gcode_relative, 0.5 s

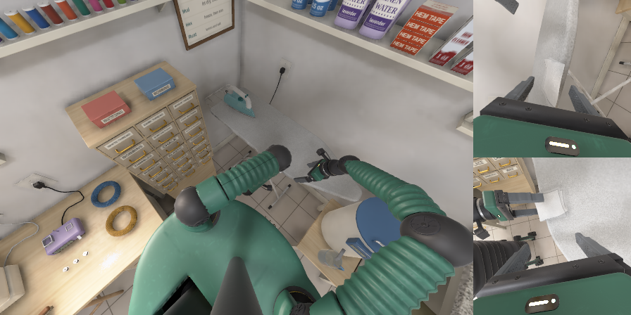R 557 10 991, 2 37 -93, 100 -5 0, 110. L 536 157 891, 94 -5 -34, -34 2 -94, 85. Base. Head 43 62. Camera 82 44 1764, 34 32 -88, 69 -73 0

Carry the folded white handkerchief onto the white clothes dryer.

T2 G91 G1 X0.0 Y-0.4 Z0.0 A0.0 B0.0 C0.0 S36.7
